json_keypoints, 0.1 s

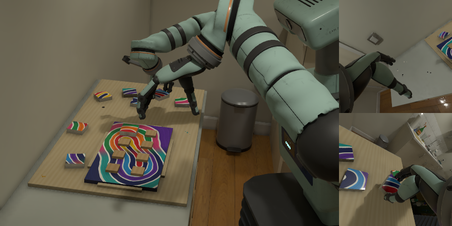R 378 -516 936, 0 -1 -100, -79 -62 0, 44, tips 13 11 105, 17 67 105, 3 68 105. L 449 119 1196, 0 0 -100, -100 0 0, 81, tips 13 10 103, 18 -89 104, 3 -90 105. Base. Camera 571 834 1565, -15 -88 -46, -99 14 6
{"right": {"points": [376.9, -515.1, 1055.7, 402.8, -496.4, 935.7, 352.2, -535.9, 935.8], "thumb": [12.7, 10.7, 104.6], "index": [17.2, 67.2, 105.4], "middle": [3.1, 67.6, 105.4]}, "left": {"points": [449.4, 118.4, 1315.8, 398.9, 118.6, 1195.9, 499.5, 118.7, 1195.6], "thumb": [12.7, 10.3, 103.3], "index": [17.8, -89.0, 104.3], "middle": [3.4, -89.5, 105.2]}, "base": [0.0, 0.0, 0.000]}

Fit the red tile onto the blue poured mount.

{"right": {"points": [394.8, -449.9, 1055.3, 416.3, -438.4, 935.3, 372.2, -460.4, 935.4], "thumb": [13.7, 27.1, 102.1], "index": [17.2, 57.3, 103.9], "middle": [3.6, 61.1, 103.8]}, "left": {"points": [448.9, 118.7, 1315.7, 398.5, 118.6, 1195.8, 499.1, 118.7, 1195.7]}, "base": [0.0, 0.1, 0.000]}
